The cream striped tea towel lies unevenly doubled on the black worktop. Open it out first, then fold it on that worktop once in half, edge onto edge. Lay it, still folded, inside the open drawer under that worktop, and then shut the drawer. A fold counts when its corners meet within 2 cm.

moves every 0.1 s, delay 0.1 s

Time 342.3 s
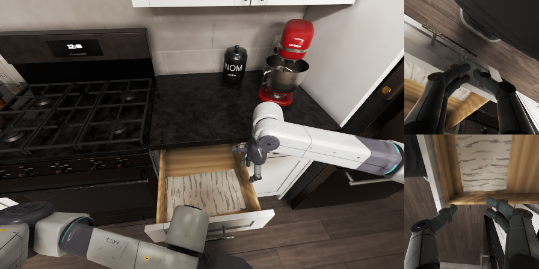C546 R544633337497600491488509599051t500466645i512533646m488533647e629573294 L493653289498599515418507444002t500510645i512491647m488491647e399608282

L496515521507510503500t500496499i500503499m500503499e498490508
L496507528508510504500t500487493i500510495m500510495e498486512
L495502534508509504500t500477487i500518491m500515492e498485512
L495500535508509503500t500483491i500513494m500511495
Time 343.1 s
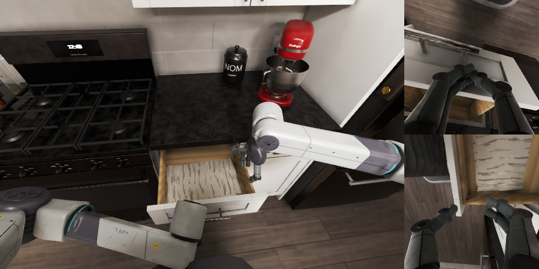C546 R544634337497600491488509599051t500466645i512533646m488533647e629573295 L491662311495593536405507470000t500504645i512497645m488499645e398600288

L495498539512505504500e502489510
L495497541513505504500e503488510
L495497542513505504500e503490508
L495497541513504504500t500499499m500497501e504492507
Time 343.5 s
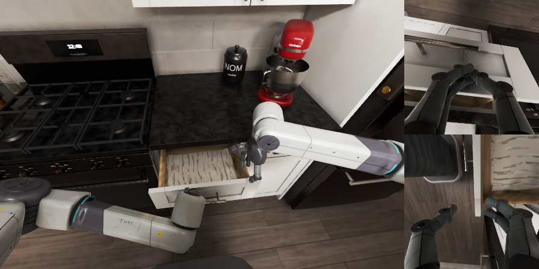C546 R544633337497600491488509599051t500466645i512533646m488533647e629573294 L489662327493585551402504480000t500505645i512496646m488498645e399595292

L494498540513504504500e504493507
L494498539514504504500e504494506
L495498538515503504500i500501500e505496505
L495498535516502503500e507500503
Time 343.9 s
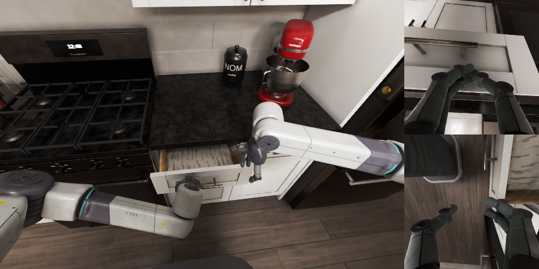C546 R544633337497600491488509599051t500466645i512533646m488533647e629573294 L486662344492574567401501487000t500505644i512496646m488497645e400592294

L495498534517501502500e508502502
L495499533518500501500e510504503
L495499533518500501500e512504503
L496499528515500501500e511504503
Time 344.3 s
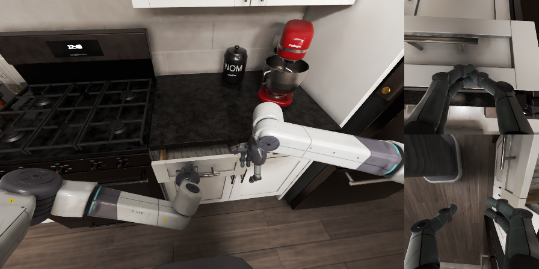C546 R544634337497600491488509599051t500466645i512533646m488533647e629573294 L485662359490555583401499489000t500505644i512496646m488497645e404593295

L496498523511500500500
L496499518508500500500
L496498517506499500500
L497498516505499500500
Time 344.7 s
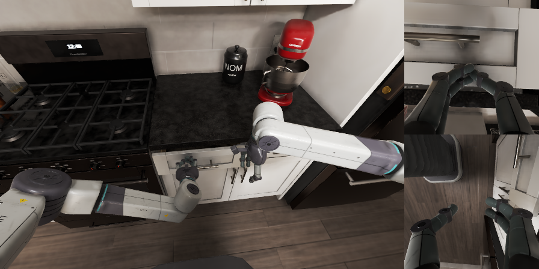C546 R544633336497600491488509599051t500466645i512533646m488533647e629573294 L484662369490540591401500489000t500505644i512497646m488497645e407595296

L497498516505500500500
L497498516505500500500
L497498515504500500500
L498498510
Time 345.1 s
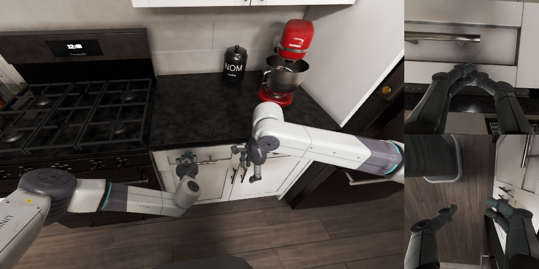C546 R544633336497600491488509599051t500466645i512533646m488533647e629573294 L483662376489533594401500489000t500505644i512497646m488497645e410596296

L499498503501500500500
hold
L499499498
hold
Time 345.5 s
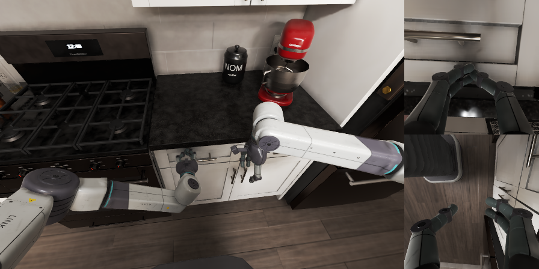C546 R544633336497600491488509599051t500466645i512533646m488533647e629573294 L483661378489531595401500489000t500505644i512497646m488496645e411596296

hold
L499499498m500500501
Le502497502
hold
hold
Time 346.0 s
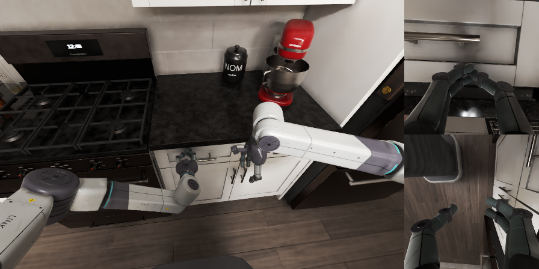C546 R544633336497600491488509599051t500466645i512533646m488533647e629573294 L482662378489531594401500489000t500505644i512497646m488496646e411595297

hold
Lm500501500
L499498500t500498500
L499498502
L499498503
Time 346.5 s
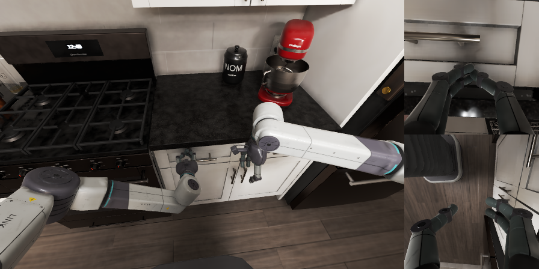C546 R544634336497600491488509599051t500466645i512533646m488533647e629573294 L482662378489531595401500489000t500505645i512496646m488496646e411595297

hold
hold
L500495481t500499499
L500490463498500500500t500505500i500495501m500493501
L497482456493499499500t500516501i500484501m500483501e478493495
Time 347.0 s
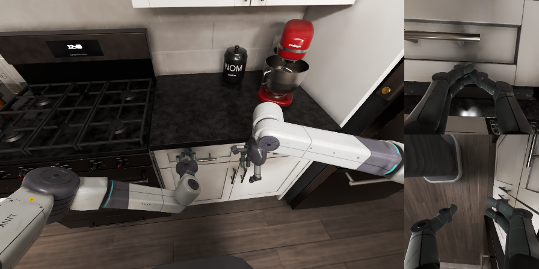C546 R544634336497600491488509599051t500466645i512533646m488533647e629573294 L483661376489531595401500489000t500505645i512496646m488497646e410595296

L493475461488499498500t500523501i500479501m500482500e473485497
L491473466485500498500t500519500i500481500m500481500e472483496
L490475469485500499500i500488500e474485495
L492478476488500499500e481488496
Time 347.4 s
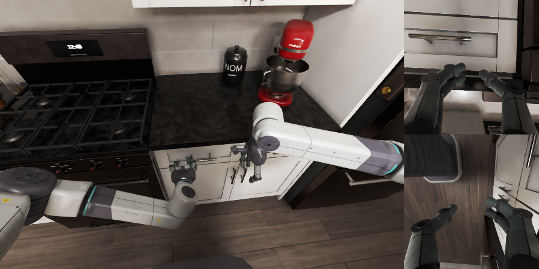C546 R544634336497600491488509599051t500466645i512533646m488533647e629573294 L481653359490546588401500489030t500525646i512478647m488479647e399591294

L494485482492500499500e487492497
L497491490496499499500
hold
L500498498
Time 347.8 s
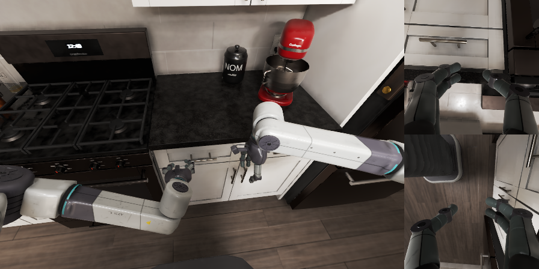C546 R544633336497600491488509599051t500466645i512533646m488533647e629573294 L478646351491557582401500488040t500529645i512472647m488472647e393587293

hold
hold
L499499499
hold
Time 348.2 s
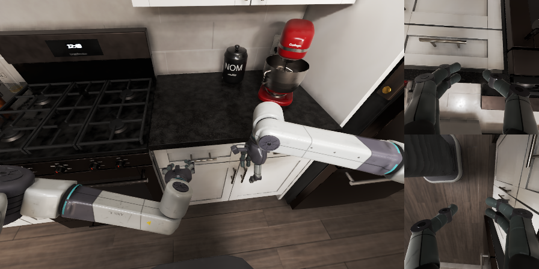C546 R544633336497600491488509599051t500466645i512533646m488533647e629573294 L478646351490557581401500488040t500529645i512472647m488472647e393587293

hold
hold
hold
hold
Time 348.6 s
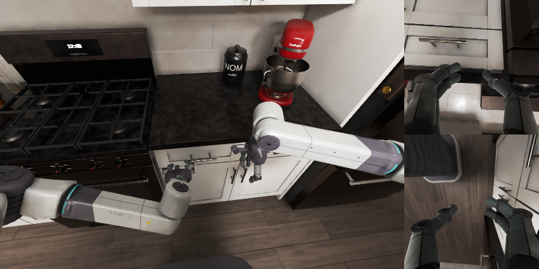C546 R544633336497600491488509599051t500466645i512533646m488533647e629573294 L478646351490557581401500488040t500529645i512472647m488472647e393587293

done
